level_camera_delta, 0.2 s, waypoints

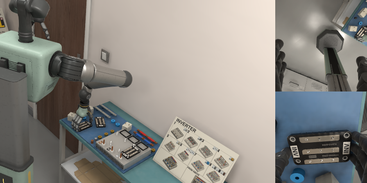R -193 1214 1631, 0 100 -1, -70 0 -71, 106, tips 0 -63 146, 23 60 147, 0 60 147, -23 61 147. L -525 692 1795, 0 100 0, 94 0 -33, 126, tips 0 76 145, 23 -74 147, 0 -74 147, -23 -74 147. Base. Camera 1239, 7 49 87, 99 -14 0

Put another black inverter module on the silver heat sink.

R500501500500500500484t500529501i500485501m500485501r500484501 L500500500
